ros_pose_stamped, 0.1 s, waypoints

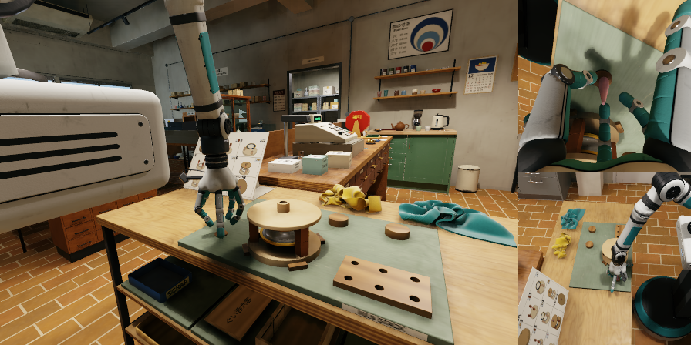R 491 154 58, 0 -1 -100, 86 -51 0, 46, tips 0 -31 146, 109 -35 133, 18 25 147, -18 25 146, -113 -37 129. Base. Camera 40 -279 325, 81 54 -22, 55 -84 -4
pose: {position: {x: 0.4908, y: 0.1540, z: 0.0581}, orientation: {x: 0.868, y: 0.497, z: -0.003, w: 0.002}}
gripper: {position: 0.0460}
thumb: {thumb_x: 0.0000, thumb_y: -0.0308, thumb_z: 0.1464}
index: {index_x: 0.1090, index_y: -0.0355, index_z: 0.1326}
middle: {middle_x: 0.0184, middle_y: 0.0252, middle_z: 0.1467}
ring: {ring_x: -0.0181, ring_y: 0.0251, ring_z: 0.1462}
little: {little_x: -0.1130, little_y: -0.0367, little_z: 0.1291}
base: {forward: 0.0000, left: 0.0000, turn_left: 0.000}

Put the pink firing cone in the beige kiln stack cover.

pose: {position: {x: 0.4904, y: 0.1536, z: 0.0491}, orientation: {x: 0.868, y: 0.497, z: -0.002, w: 0.002}}
gripper: {position: 0.0465}
thumb: {thumb_x: 0.0000, thumb_y: -0.0312, thumb_z: 0.1467}
index: {index_x: 0.1127, index_y: -0.0366, index_z: 0.1289}
middle: {middle_x: 0.0181, middle_y: 0.0250, middle_z: 0.1466}
ring: {ring_x: -0.0181, ring_y: 0.0249, ring_z: 0.1459}
little: {little_x: -0.1124, little_y: -0.0369, little_z: 0.1288}
base: {forward: 0.0003, left: 0.0001, turn_left: 0.001}
